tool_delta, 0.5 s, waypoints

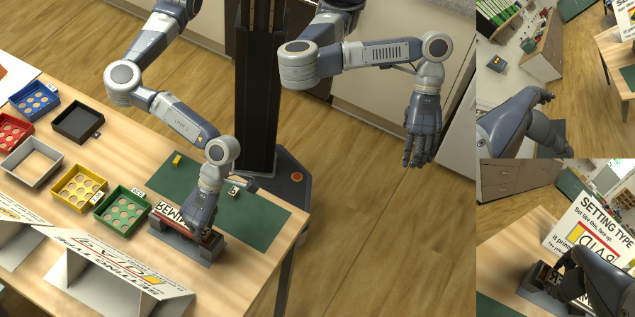R -72 1317 731, 0 100 0, -54 0 -84, 15, tips 15 26 124, 15 67 125, 6 45 63, -10 43 56, -22 42 51. L 414 1108 858, 0 100 0, 13 0 99, 96, tips 15 12 123, 21 -106 124, 4 -106 125, -13 -107 122, -28 -104 102. Base. Camera 1408, 1 81 59, 100 -1 0

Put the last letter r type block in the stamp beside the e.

R499501493500500500509t500494500i500507500m500500506r500497503l501497503 L500500500500500500500t500500500 B500500500
